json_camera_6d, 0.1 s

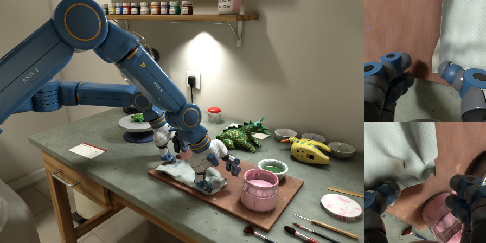R 106 154 790, 48 77 42, 80 -58 15, 58, tips 0 -42 116, 15 38 117, -15 38 117. L -22 104 952, 43 82 37, -46 55 -69, 30, tips 0 27 116, 15 -25 117, -15 -26 118. Camera 491, -1 -93 -37
{"right": {"position": [0.106, 0.154, 0.790], "rotation": [-0.360, -0.261, 0.896, 0.801, -0.578, 0.153], "gripper": 0.058, "thumb": [0.000, -0.042, 0.116], "index": [0.015, 0.038, 0.117], "middle": [-0.015, 0.038, 0.117]}, "left": {"position": [-0.022, 0.104, 0.952], "rotation": [0.776, -0.124, -0.618, -0.462, 0.555, -0.692], "gripper": 0.030, "thumb": [0.000, 0.027, 0.116], "index": [0.015, -0.025, 0.117], "middle": [-0.015, -0.026, 0.118]}}

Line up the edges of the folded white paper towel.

{"right": {"position": [0.104, 0.158, 0.790], "rotation": [-0.345, -0.258, 0.902, 0.794, -0.592, 0.135], "gripper": 0.054, "thumb": [0.000, -0.039, 0.115], "index": [0.015, 0.035, 0.117], "middle": [-0.015, 0.035, 0.117]}, "left": {"position": [-0.022, 0.106, 0.954], "rotation": [0.777, -0.121, -0.617, -0.462, 0.557, -0.691], "gripper": 0.032, "thumb": [0.000, 0.030, 0.117], "index": [0.015, -0.026, 0.117], "middle": [-0.015, -0.025, 0.118]}}
